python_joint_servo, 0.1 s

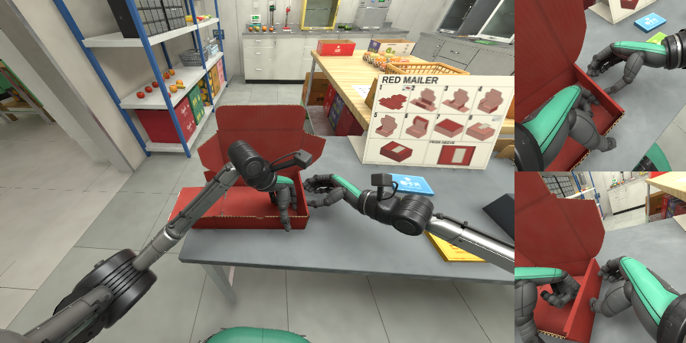R joints 35 71 -47 123 57 -19 73, 492 -113 45, 5 82 -57, 100 -6 -1, 49, tips 15 20 124, 21 84 125, 4 84 125, -12 85 122, -28 86 109. L joints 44 14 -41 111 43 -94 48, 431 -63 39, -43 -32 -84, -88 34 32, 52, tips 16 1 124, 12 -88 125, 6 -44 73, -10 -40 65, -21 -40 58. Torso joints 175. Base. Head 4 32. Camera 181 6 441, 71 6 -70, 7 -100 -1
right.servo_j([0.618, 1.231, -0.819, 2.139, 1.001, -0.334, 1.283])
right.gripper.move(0.049)
right.move_thumb(0.015, 0.020, 0.124)
right.move_index(0.021, 0.084, 0.125)
right.move_middle(0.004, 0.084, 0.125)
right.move_ring(-0.012, 0.085, 0.122)
right.move_little(-0.028, 0.086, 0.109)
left.servo_j([0.773, 0.240, -0.716, 1.933, 0.758, -1.636, 0.841])
left.gripper.move(0.052)
left.move_thumb(0.016, 0.001, 0.124)
left.move_index(0.012, -0.088, 0.125)
left.move_middle(0.006, -0.044, 0.073)
left.move_ring(-0.010, -0.040, 0.065)
left.move_little(-0.021, -0.040, 0.058)
torso.move(0.175)
base.move(0.000, 0.000, 0.000)
head.move(0.069, 0.565)

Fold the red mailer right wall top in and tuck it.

right.servo_j([0.626, 1.252, -0.844, 2.159, 1.046, -0.315, 1.235])
right.gripper.move(0.063)
right.move_thumb(0.019, 0.005, 0.125)
right.move_index(0.021, 0.085, 0.125)
right.move_middle(0.004, 0.083, 0.125)
right.move_little(-0.028, 0.087, 0.109)
left.servo_j([0.772, 0.237, -0.714, 1.926, 0.765, -1.625, 0.831])
left.gripper.move(0.048)
left.move_thumb(0.015, -0.003, 0.124)
left.move_index(0.015, -0.090, 0.126)
left.move_middle(0.006, -0.044, 0.072)
left.move_little(-0.022, -0.040, 0.058)
head.move(0.067, 0.567)
